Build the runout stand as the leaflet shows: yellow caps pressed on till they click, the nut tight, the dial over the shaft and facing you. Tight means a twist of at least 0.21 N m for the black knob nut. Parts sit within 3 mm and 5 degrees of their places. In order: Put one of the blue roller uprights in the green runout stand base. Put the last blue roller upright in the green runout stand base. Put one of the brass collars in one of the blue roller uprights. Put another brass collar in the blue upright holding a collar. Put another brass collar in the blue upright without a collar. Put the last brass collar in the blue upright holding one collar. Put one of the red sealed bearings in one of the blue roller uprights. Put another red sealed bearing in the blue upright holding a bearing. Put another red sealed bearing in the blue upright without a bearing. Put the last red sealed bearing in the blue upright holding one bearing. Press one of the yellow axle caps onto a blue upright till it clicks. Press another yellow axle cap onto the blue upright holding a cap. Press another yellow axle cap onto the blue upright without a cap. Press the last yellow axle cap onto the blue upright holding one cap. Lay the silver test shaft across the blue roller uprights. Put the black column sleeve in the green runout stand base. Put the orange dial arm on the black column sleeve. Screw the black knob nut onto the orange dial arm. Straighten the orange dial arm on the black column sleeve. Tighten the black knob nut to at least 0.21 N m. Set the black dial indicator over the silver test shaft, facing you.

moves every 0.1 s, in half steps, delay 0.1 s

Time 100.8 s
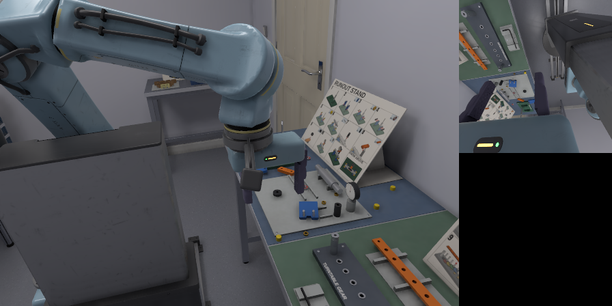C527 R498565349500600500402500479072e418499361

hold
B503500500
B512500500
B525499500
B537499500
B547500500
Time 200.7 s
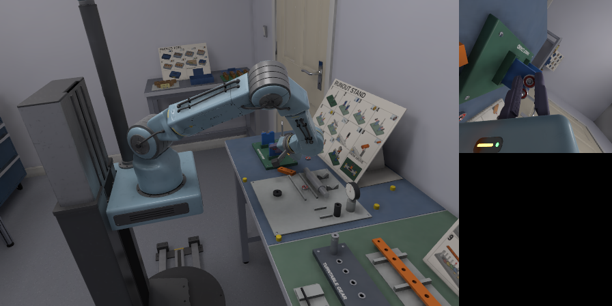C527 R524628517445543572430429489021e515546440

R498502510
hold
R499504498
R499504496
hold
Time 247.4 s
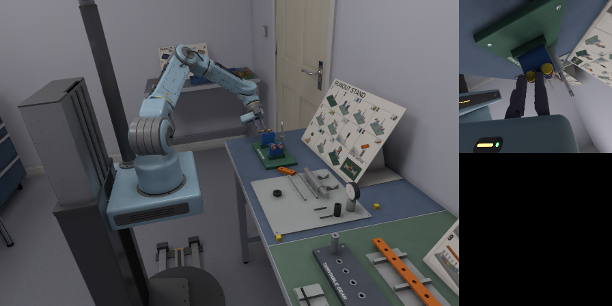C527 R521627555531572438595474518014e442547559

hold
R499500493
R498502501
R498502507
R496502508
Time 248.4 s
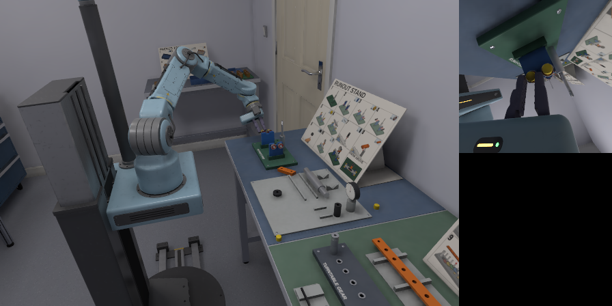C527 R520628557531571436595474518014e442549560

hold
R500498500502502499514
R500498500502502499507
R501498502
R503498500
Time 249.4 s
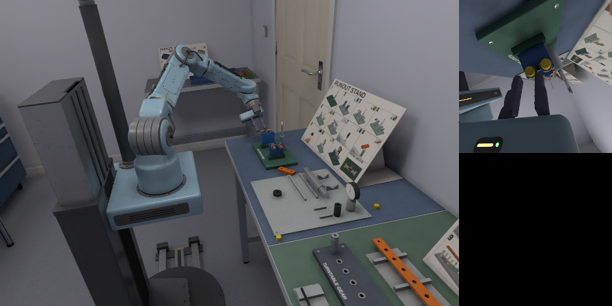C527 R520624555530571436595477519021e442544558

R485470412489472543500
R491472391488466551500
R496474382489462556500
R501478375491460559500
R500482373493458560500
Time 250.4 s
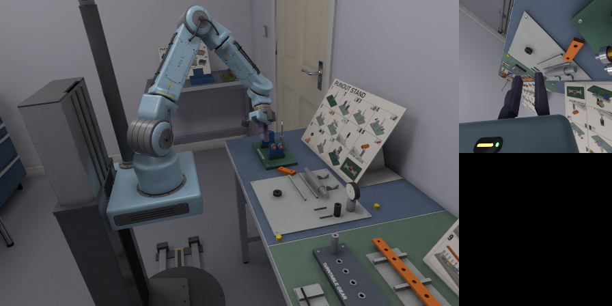C527 R517614494500578438537558572021e468511521

R501502375504456559500
R499498372507456559500
R497498373510458556500
R497510373512458555500
R497526376513460554500
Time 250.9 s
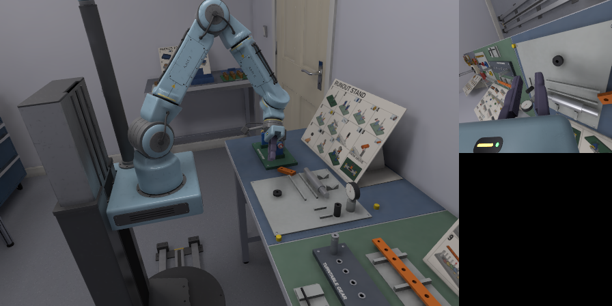C527 R517615459481577439473556579021e483508498

R496542382515462553500
R496554387516462551500
R495560390516464549500
R497564392518464547500
R495560409516472539500
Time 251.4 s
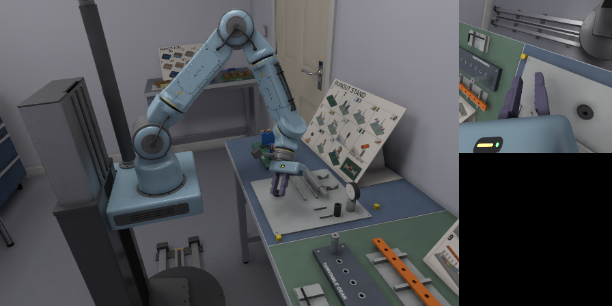C527 R516628428466573441428520566021e503521478

R494552433513478528500
R497536461507488515500
R497520484502496506500
R499508496
hold
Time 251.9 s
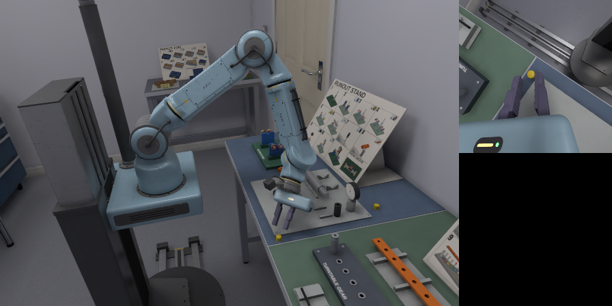C527 R515638415460571442418499557021e510529470

hold
hold
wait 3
R499504498
R499510496
R496520493500498500500
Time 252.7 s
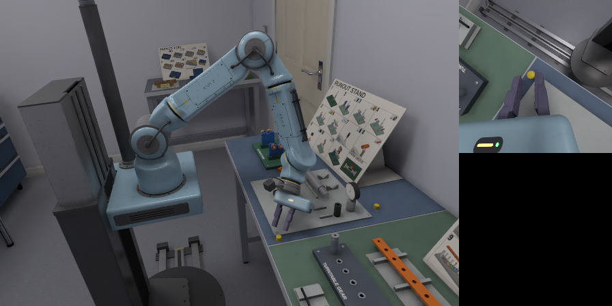C527 R515639415460571442418500557021e510530470

R497526490
R495524491
R496518493
R497512497
R499506498
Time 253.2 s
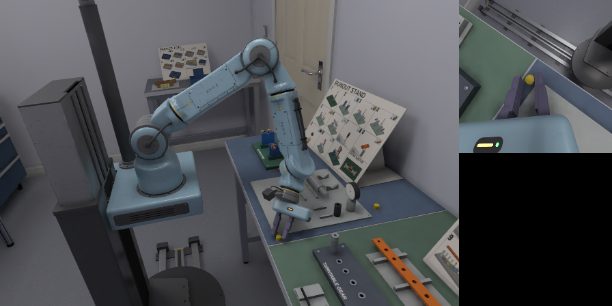C527 R514645413460571442417500556021e513534469

hold
hold
R500500500500500500486
hold
hold
hold
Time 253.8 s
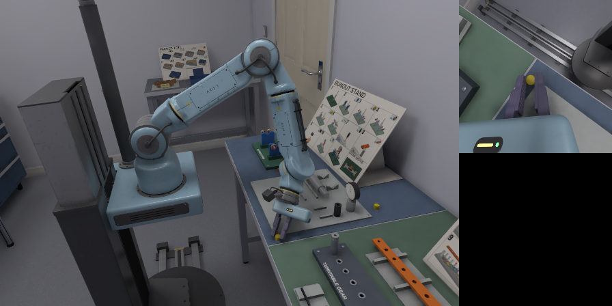C527 R514645413460571442417500556015e513535469

hold
hold
R500496500
R500490500
R500478510504500502500
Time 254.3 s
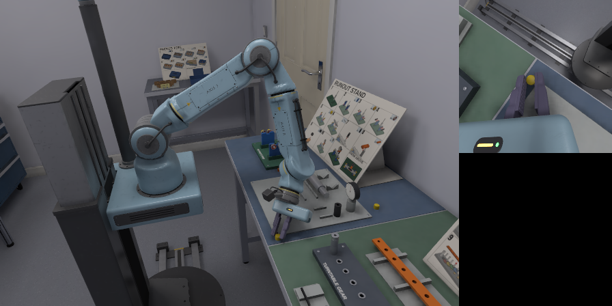C527 R514644413460571442417500556015e513534469

R503472526511500504500
R511476561528502508500
R520482594541502513500
R525484619551502515500
R524486630555502517500
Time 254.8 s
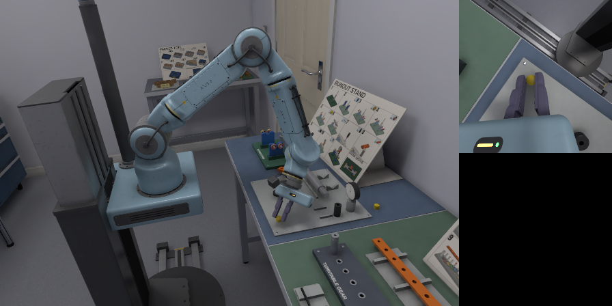C527 R517638432454580463418478553015e506524463

R525486635557502516500
R528486635557502513500
R532482637556502511500
R535480637556504511500
R531480635556504511500
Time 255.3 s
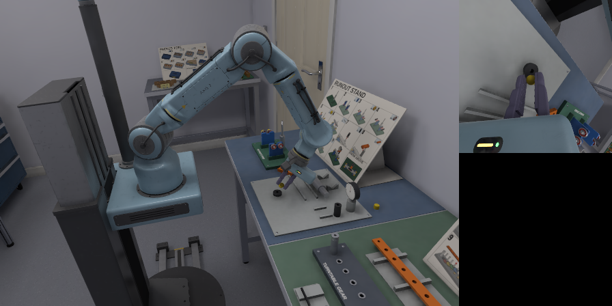C527 R525634468444582506423445534015e507526455

R525478635557502510500
R525482635556502508500
R525486632556504508500
R524488617556506508500
R518490594555506507500
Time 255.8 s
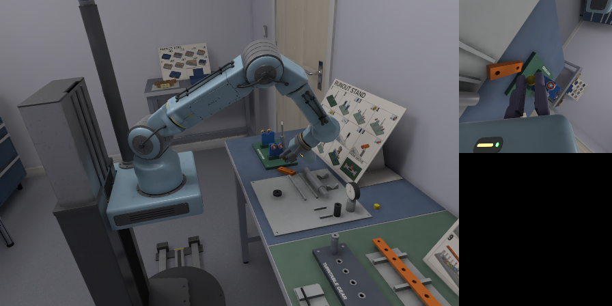C527 R532629502438564545429430502015e514538451

R508494563545504504500
R500498538531504503500
R495500522
R494502515504502502500
hold
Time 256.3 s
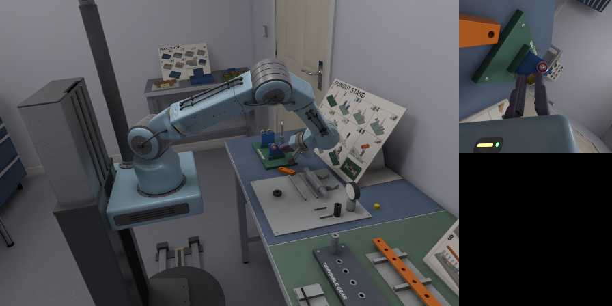C527 R532628513438550560430429487015e517546447

hold
R502502499
hold
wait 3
R498500501
R498498501496498498500
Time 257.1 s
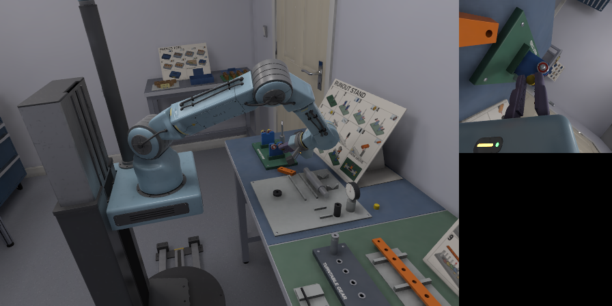C527 R532628513438550560431429487015e517546447

R498498504
R498500507497500500500
R499502508
R499500508
R498498510
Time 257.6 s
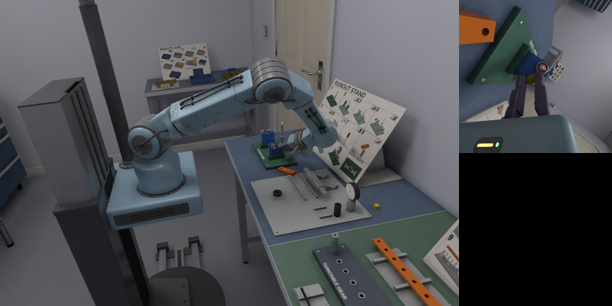C527 R532628515438552559430429488015e517545449

R498498510
R497498513
R497498513
R497500513
R497500515
